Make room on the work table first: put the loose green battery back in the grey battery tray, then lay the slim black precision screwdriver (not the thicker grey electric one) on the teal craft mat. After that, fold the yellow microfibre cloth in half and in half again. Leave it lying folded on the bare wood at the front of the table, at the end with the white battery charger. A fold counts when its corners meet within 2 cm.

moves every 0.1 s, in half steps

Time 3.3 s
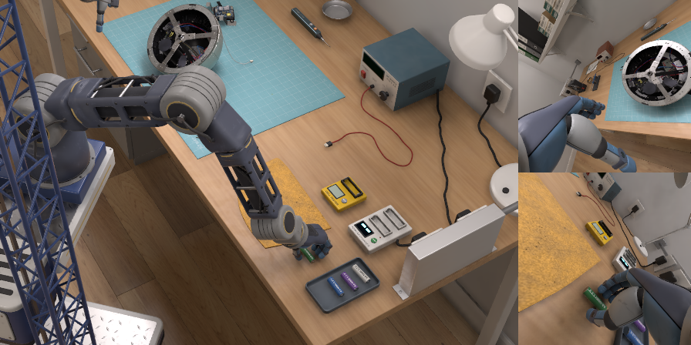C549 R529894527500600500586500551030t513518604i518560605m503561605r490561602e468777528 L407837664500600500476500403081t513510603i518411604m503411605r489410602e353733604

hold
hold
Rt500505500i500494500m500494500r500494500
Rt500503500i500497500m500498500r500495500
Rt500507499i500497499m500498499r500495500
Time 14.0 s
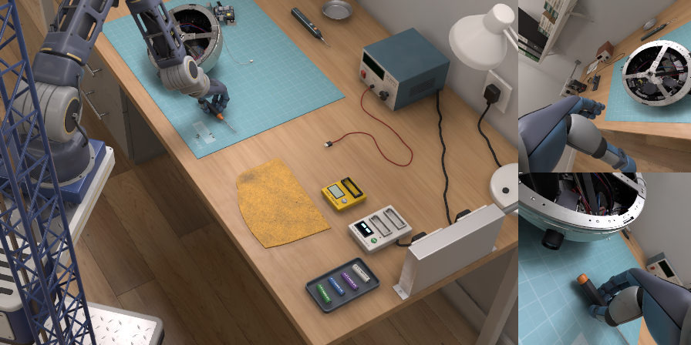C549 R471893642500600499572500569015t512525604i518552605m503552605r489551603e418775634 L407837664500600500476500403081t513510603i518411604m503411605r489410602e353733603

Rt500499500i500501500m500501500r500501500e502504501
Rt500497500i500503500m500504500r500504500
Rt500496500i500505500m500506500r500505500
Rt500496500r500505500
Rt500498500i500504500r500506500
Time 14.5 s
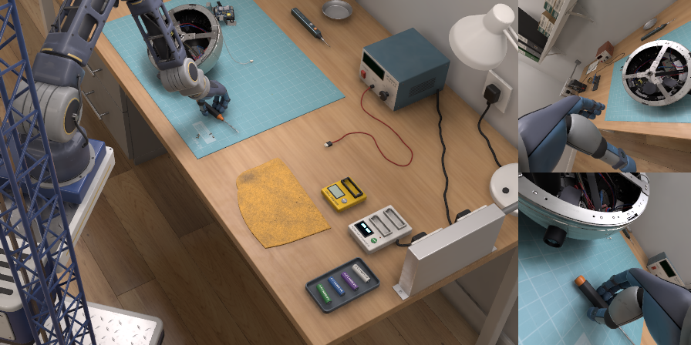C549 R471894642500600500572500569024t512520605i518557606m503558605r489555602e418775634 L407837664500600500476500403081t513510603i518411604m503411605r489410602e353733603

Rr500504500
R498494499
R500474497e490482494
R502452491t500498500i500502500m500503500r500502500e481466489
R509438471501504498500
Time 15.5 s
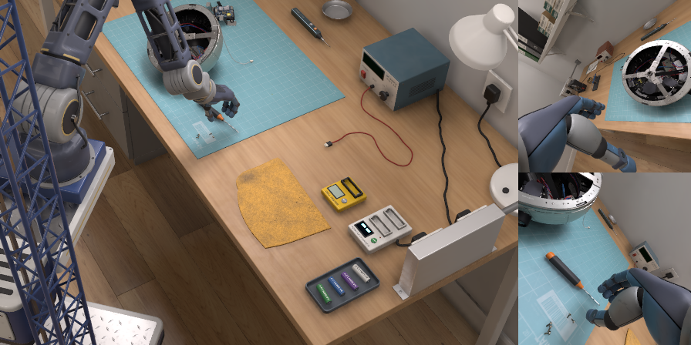C549 R477880621500600500578500562030t512518604i518561606m503561605r489561602e424764625 L407837664500600500476500403081t513510603i518411604m503411605r489410602e353733603

R527500403500512500500
R527500403500512500500e561510471
R529500401500512500500e565510463
R529500401500512500500e565512460
R527500403500510500500
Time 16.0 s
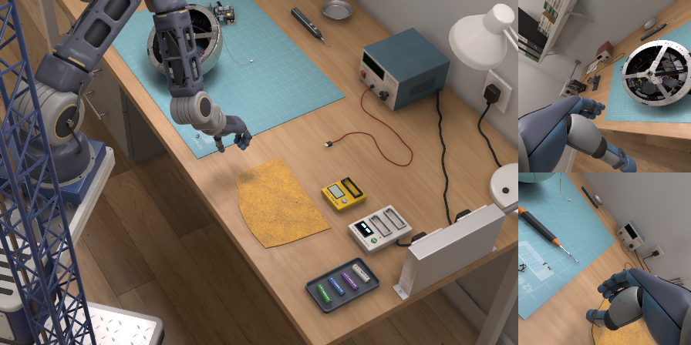C549 R485881595500600500585500553030t512518604i518561606m503561605r489561602e440767617 L407837664500600500476500403081t513510603i518411604m503411605r489410602e353733603

R529498401500512500500
R529500401500512500500
R527498403500512500500
R526500404500512500500
R525500408500510500500e549512442
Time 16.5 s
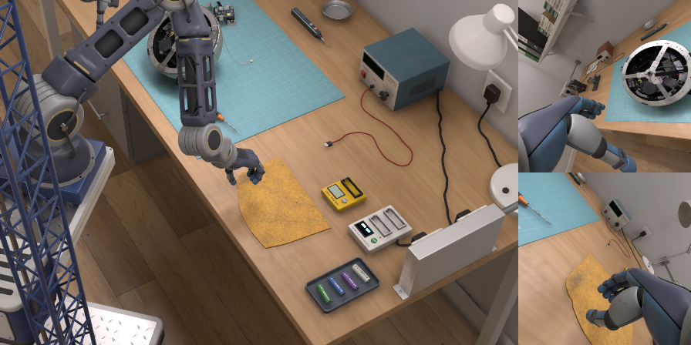C549 R492881569500600500590500543030t512518604i518561606m503561605r489561602e456772604 L407837664500600500476500403081t513510603i518411604m503411605r489410602e353733603

R519500427500508500500
R514498446500506500500
R508498472500504500500
R501498490
hold
hold
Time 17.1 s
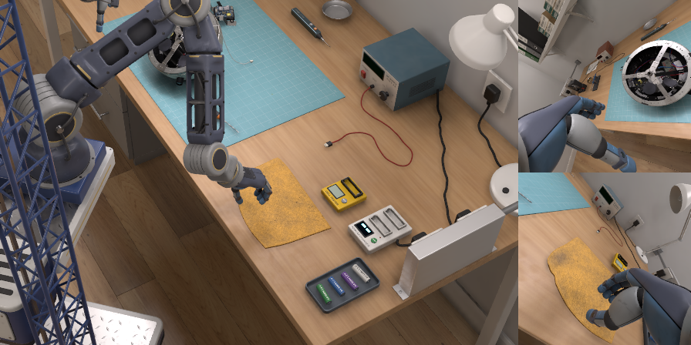C549 R496881557500600500592500539030t512518604i518561606m503561605r489561602e462773596 L407837664500600500476500403081t513510603i518411604m503411605r489410602e352733603

hold
hold
hold
R499498502
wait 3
R500514500t501504500i500497500m500499500r500498500
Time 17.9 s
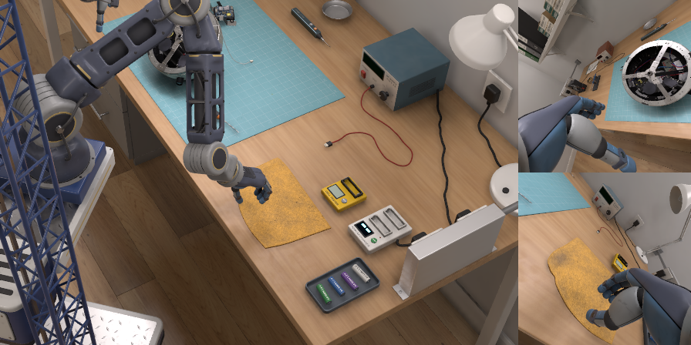C549 R496881558500600500592500539030t512518604i518561606m503561605r489561602e462773596 L407837664500600500476500403081t513510603i518411604m503411605r489410602e352733603

R503532500t501510498i499494499m500497499
R503546500t501505499i500497499m500498499
R503550500t500498500i500501500m500498500
R502544501
R500534500
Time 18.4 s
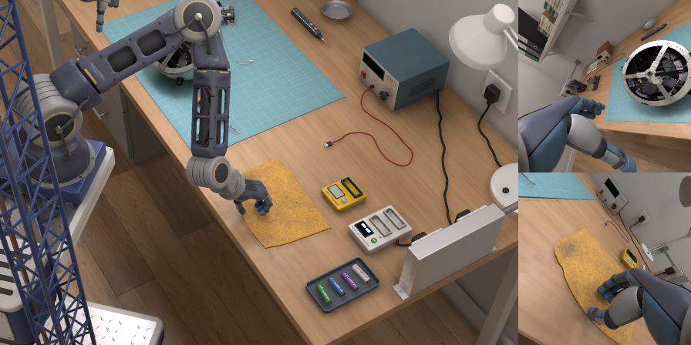C549 R497893558500600500592500539025t513521604i518558605m503559605r489559602e467784597 L407837664500600500476500403081t513510603i518411604m503411605r489410602e352733603

R498518499
hold
Rt500504500i500496500m500496500r500494500
hold
Ri500495500m500496500r500494500
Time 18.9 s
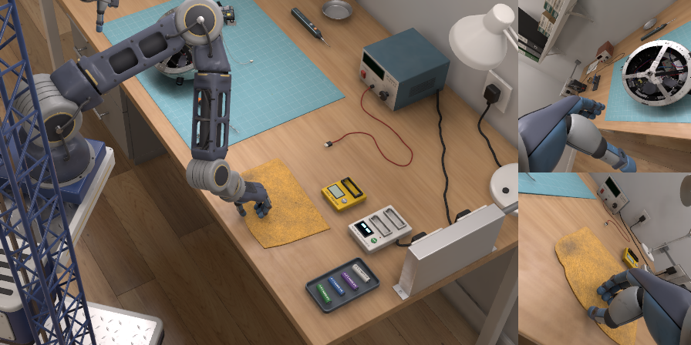C549 R497894558500600500592500539020t513523604i518556605m503555605r489554602e467787597 L407837664500600500476500403081t513510603i518411604m503411605r489410602e353733603

Rt500504500i500495500m500496500r500494500
Ri500495500m500496500r500494500
Rt500503500i500495500m500496500r500494500
Rt500504500i500494500m500496500r500494500
Ri500494500m500496500r500494500
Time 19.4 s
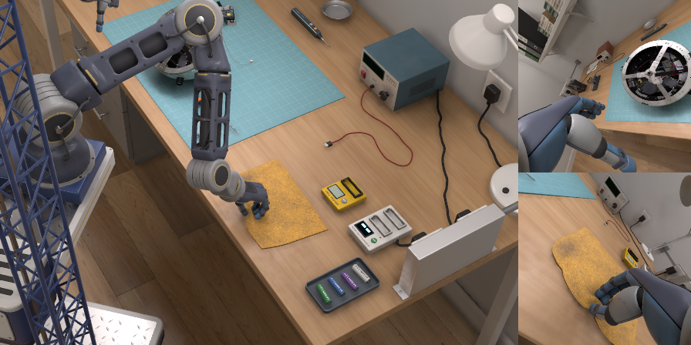C549 R497894558500600500592500539009t513527604i518549606m503549605r489545603e467786597 L407837664500600500476500403081t513510603i518411604m503411605r489410602e353733603

Rt500504500i500494499m500495500r500494499
Rt500504500i500493499m500495500r500494499
Rt500505500i500494499m500495500
R497502497500498500500t500505500i500495499m500495500
Rt500507500i500495499m500495500
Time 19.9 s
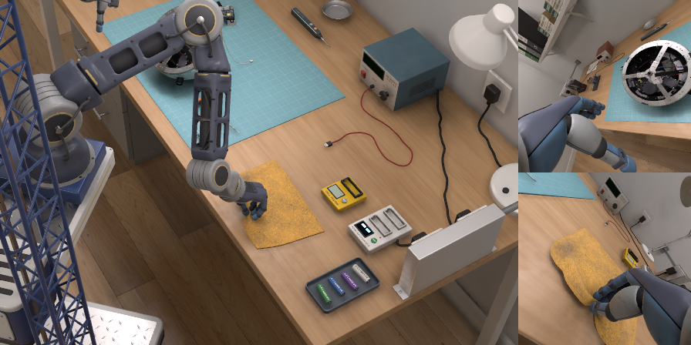C549 R497894558500600500592500540001t513529605i518544606m503543606r489538602e467786597 L407837664500600500476500403081t513510603i518411604m503411605r489410602e353733603

Rt500502500i499495499m500495500
Rt500511497i499494498m500497499
Rt502525490i498486494m501492496
Rt504537481i497479490m501489494
Rt505539478i498478488m501488493
R498500499
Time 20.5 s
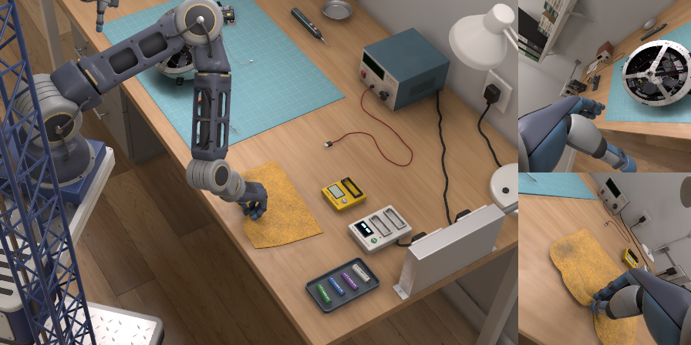C549 R497894558500600500592500540000t513530606i518542606m504541606r489538602e467786597 L407837664500600500476500403081t513510603i518411604m503411605r489410602e353733603

R504480501
R513458506
R531448513
R544450519
R550462519e483462499
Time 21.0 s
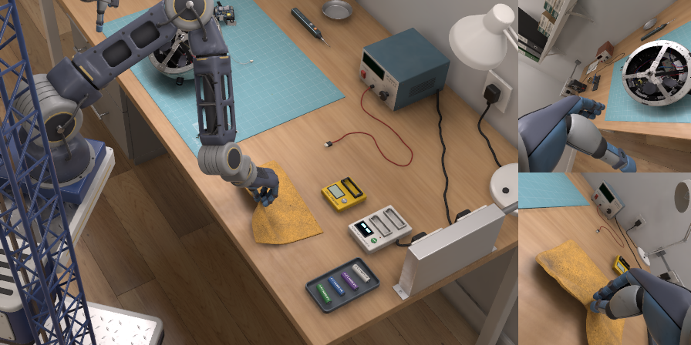C549 R504884561500600500592500540000t513531605i518543606m504541606r489538602e463777598 L407837664500600500476500403081t513510603i518411604m503411605r489410602e352733603

R545474517
R527486512
R507494504
hold
hold
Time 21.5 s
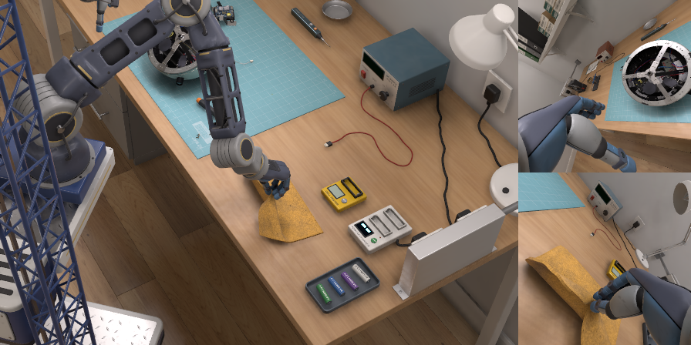C549 R509881564500600500592500540000t513531605i518543606m504541606r489538602e462774597 L407837664500600500476500403081t513510603i518411604m503411605r489410602e352733603

hold
hold
R497500497
hold
hold
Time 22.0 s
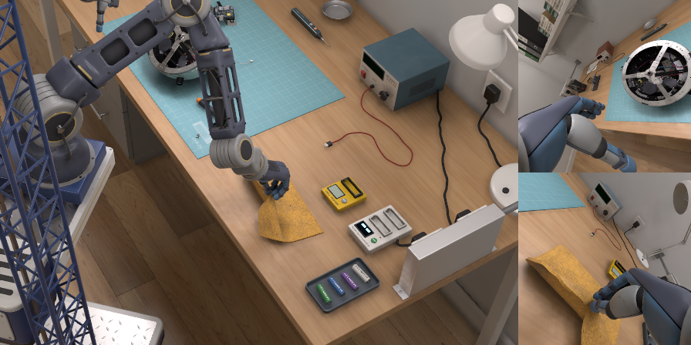C549 R509882563500600500592500540000t513531605i518543606m504541606r489538602e462774597 L407837664500600500476500403081t513510603i518411604m503411605r489410602e353733603

hold
R520504504500502500500
R542512512500506500500
R550522516500506500500
R548530517500504500500
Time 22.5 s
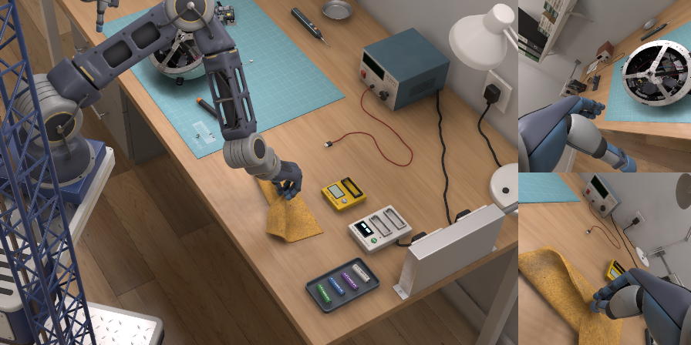C549 R518886566500600500593500537000t513531605i518543606m504541606r489538602e463778598 L407837664500600500476500403081t513510603i518411604m503411605r489410602e353733603

R538536514
R525534508t505537479i497478489m501489493
R515520504t503527487i499486494m500495496r500505501
R509504502t501506497i500504500m500509500r499514501
R507496501t500491499i501514499m501518501r499516501
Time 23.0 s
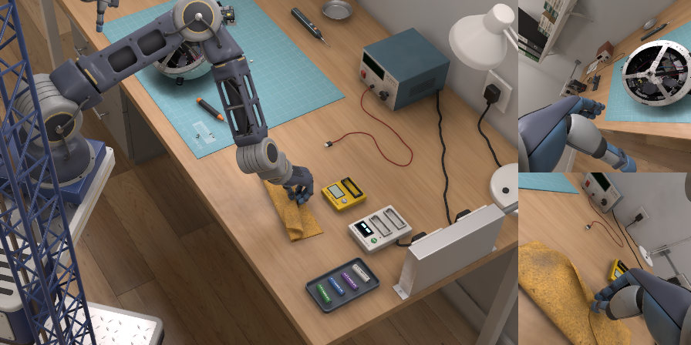C549 R523891568500600500593500536001t512532604i516546606m503546605r489547603e466785598 L407837664500600500476500403081t513510603i518411604m503411605r489410602e352733603

R507496501t501488499i502515499m501516500r500515500
R506496502t500486500i502514499m500511500r501509499
R504492501t500493500i501506500m500504499
R503472500t500498501i500501501m500501500
R500452500500504500500t500496500i499503500m500504500r500506500
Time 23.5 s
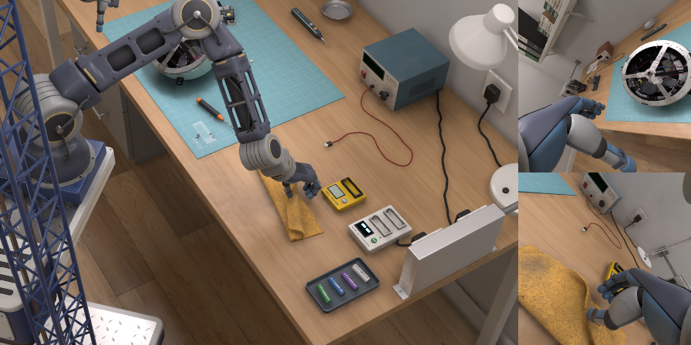C549 R525887569500600500593500536028t513519605i518560606m503559605r489559602e466783598 L407837664500600500476500403081t513510603i518411604m503411605r489410602e353733603

R493448505500514500500t500496500
R488458508500522500500i500503500
R487474510500530500500
R485490511500534500500
R484498513500534500500e475490529
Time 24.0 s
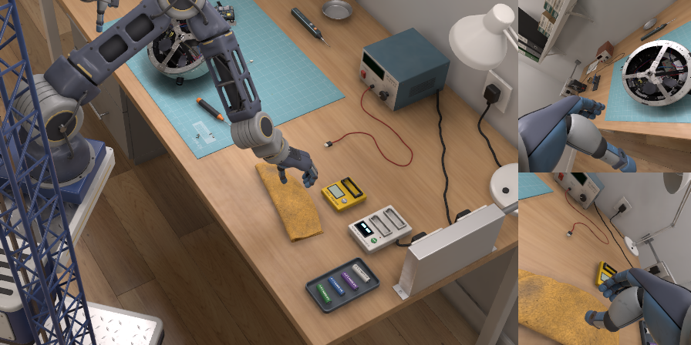C549 R522880572500600500599500512035t512515604i518563605m503563605r489564602e458774602 L407837664500600500476500403081t513510603i518411604m503411605r489410602e353733603

R484498513500534500500e475494529
R486498514498536499500e474494528
R486500514498536499500e474496528
R484500513500534500500e475498529
R484500513500534500500e473502532
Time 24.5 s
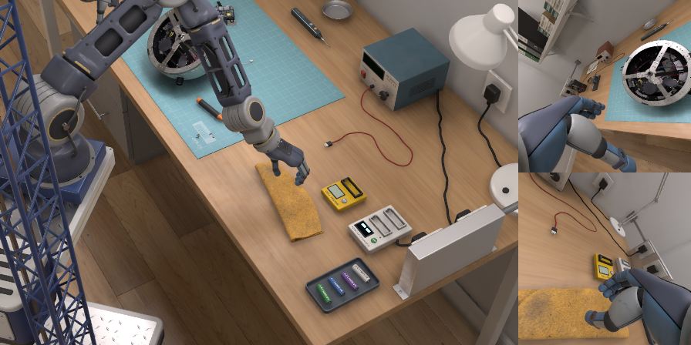C549 R518881575500600500598500480035t512515604i518563605m503563605r489564602e452773610 L407837664500600500476500403081t513510603i518411604m503411605r489410602e353733603

R484498513500536500500e472506534
R484498513500536500500e474506531
R486498514500534500500e478502523
R486500514500534500500e483498514
R486500514500534500500e486492507
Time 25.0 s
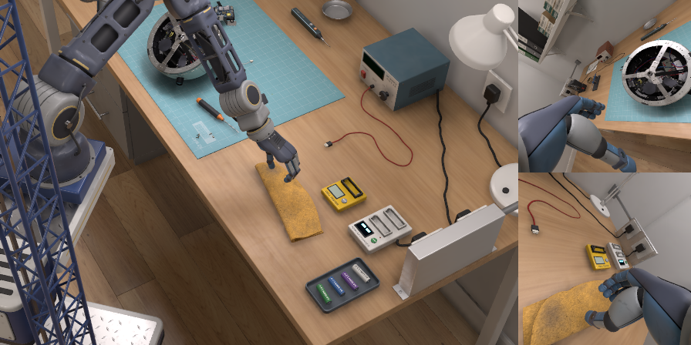C549 R514881579500600500586500449035t512515604i518563605m503563605r489564602e445773617 L407837664500600500476500403081t513510603i518411604m503411605r489410602e353733603

R487498512500534500500
R485498511500534500500
R485500511500536500500e502486488
R486500514500536500500e508484481
R485498511500534500500e511486478
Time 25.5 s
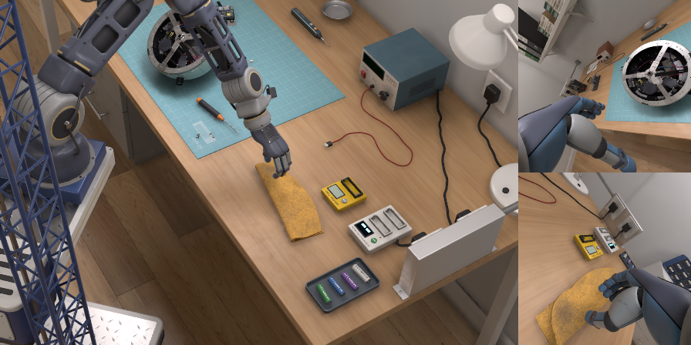C549 R511881583500600500565500424035t512515604i518563605m503563605r489564602e445770615 L407837664500600500476500403081t513510603i518411604m503411605r489410602e353733603

R485498511500532500500e512488479
R485498511500530500500e514492480
R489500509500526500500e514494480
R492500506500520500500e514496480
R495498503
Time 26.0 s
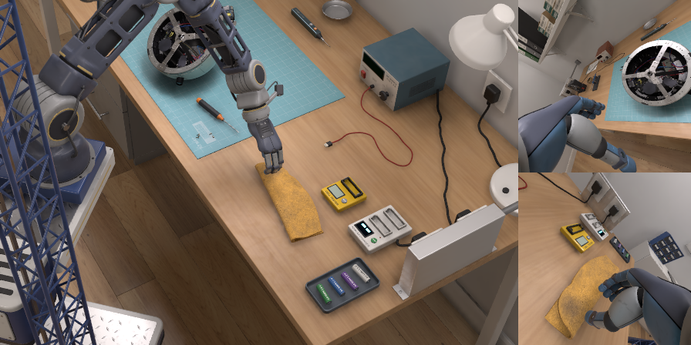C549 R508881586500600500545500411035t512515604i518563605m503563605r489564602e448767609 L407837664500600500476500403081t513510603i518411604m503411605r489410602e352733603

hold
R498498499502500501500
hold
R498498499500500500500
R499500502
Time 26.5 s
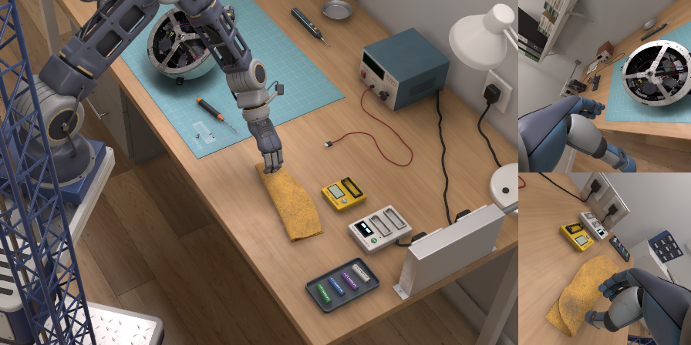C549 R508881586500600500545500411035t512515604i518563605m503563605r489564602e448767609 L407837664500600500476500403081t513510603i518411604m503411605r489410602e352733603

R501512508497500497500
R500528516493500496500
R499542517491500495500
R500548516493500496500
R499542510
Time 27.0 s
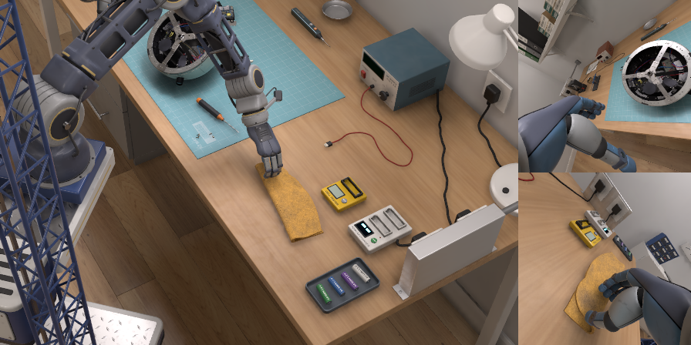C549 R508891590503600494545494411035t512515604i518563605m503563605r489564602e449776616 L407837664500600500476500403081t513510603i518411604m503411605r489410602e352733603

R499532502498500499500
R498518499
hold
Rt501505501i500494500m500495500r500495500
hold
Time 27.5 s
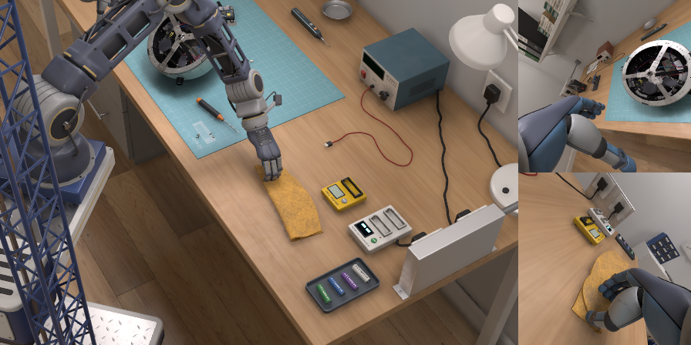C549 R508894590503600494545493411032t512516605i518561606m503561605r489562602e450780617 L407837664500600500476500403081t513510603i518411604m503411605r489410602e353733603

Rt501505500i500494500m500495500r500495500
Rt501506500i500494500m500495500r500495500
Ri500494500m500495500r500495500
Rt501505500i500494500m500495500r500495500
Rt501506500i500493500m500495500r500495500
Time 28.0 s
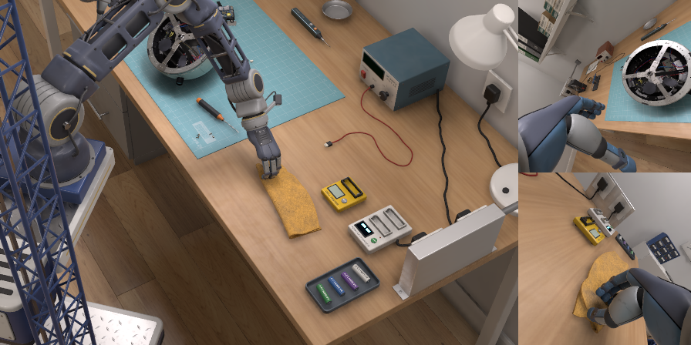C549 R508894590503600494545493411019t512521605i518552606m503553605r489554602e450780617 L407837664500600500476500403081t513510603i518411604m503411605r489410602e353733603

Rt501506500i500493500m500495500r500495500
Rt501506500i500493500m500494500r500495500
Rt500506500i500492499m500494500r500495500
Rt500507499i500491498m500494499r500495500
Rt500508500i500492498m500494500r500495500
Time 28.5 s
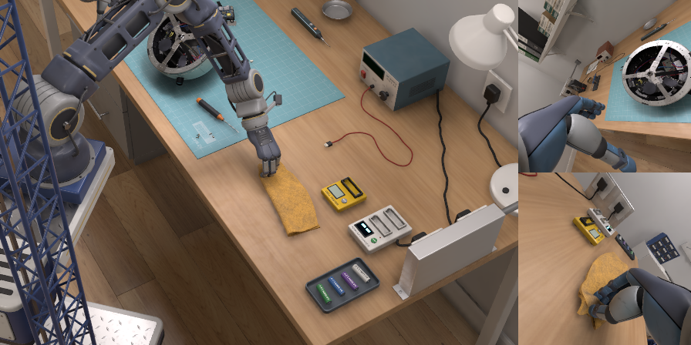C549 R508894590503600494545493411007t512526605i518544606m503546606r489546602e450780617 L407837664500600500476500403081t513510603i518411604m503411605r489410602e353733603

Rt501503499m500494500r500495500
Ri499498499m500494499r500495500
Rt501508498i499497499m500497498r500494500
Rt502521494i499490496m501495497
Rt504533486i498484492m501492495
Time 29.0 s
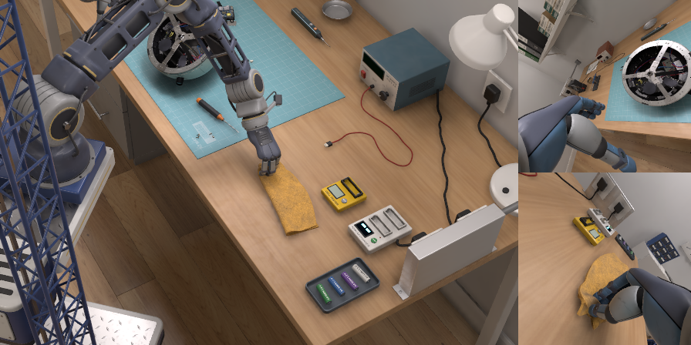C549 R508894590503600494545493411003t512526605i519541605m503543606r489539603e450780617 L407837664500600500476500403081t513510603i518411604m503411605r489410602e353733603

Rt505540480i497479489m501489494
R497502497
R498488496
R500472494i497478488
R500456487504500501500t506537480m501488494
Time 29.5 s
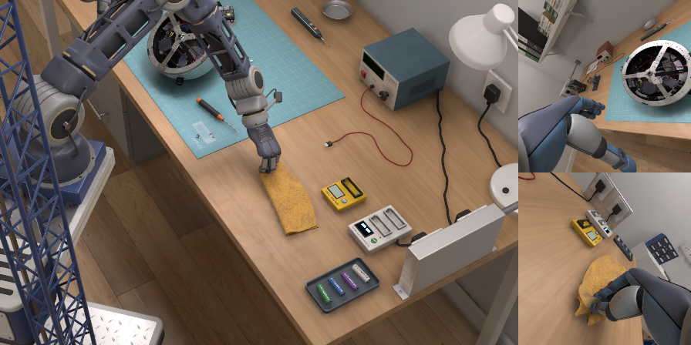C549 R508890589503600494545493411000t512530605i518542605m504543606r489538602e449778616 L407837664500600500476500403081t513510603i518411604m503411605r489410602e352733603

R497448482507500504500
R497454479507500504500
R497466482507500504500t505537479
R499480489
hold
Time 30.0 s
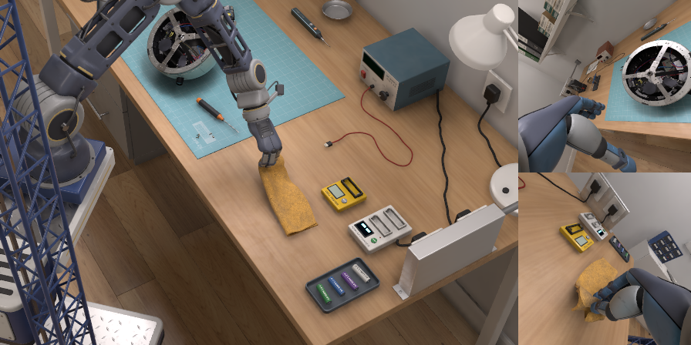C549 R508881586500600500545500411000t512530605i518542605m502541605r489538602e449767608 L407837664500600500476500403081t513510603i518411604m503411605r489410602e352733603

hold
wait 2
R507490480502496501500
R515482460502492501500
R522482443500492500500
R526490435500490500500
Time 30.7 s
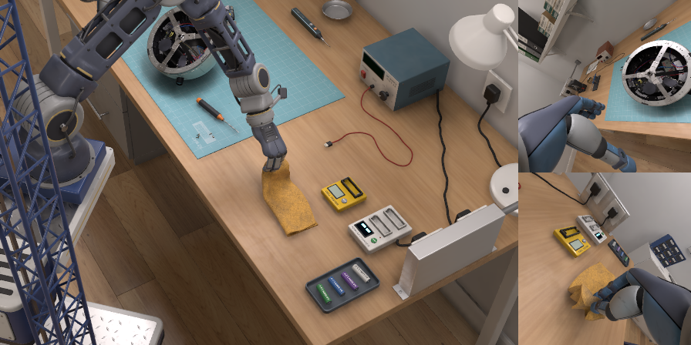C549 R511879579500600500549500413000t512530605i518542605m502541605r489538602e451765604 L407837664500600500476500403081t513510603i518411604m503411605r489410602e352733603

R528500432501492498500
R529512435e527520484
R529522438500498500500
R526528444
R523526451
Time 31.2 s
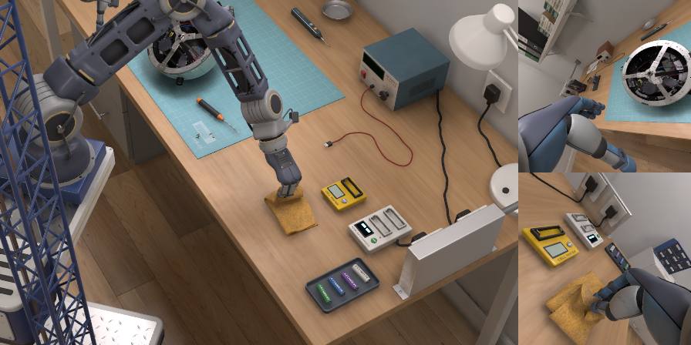C549 R519883562500600500552500415000t512530605i518542605m502541605r489538602e459770597 L407837664500600500476500403081t513510603i518411604m503411605r489410602e353733603

R517522465
R510512479
hold
hold
hold
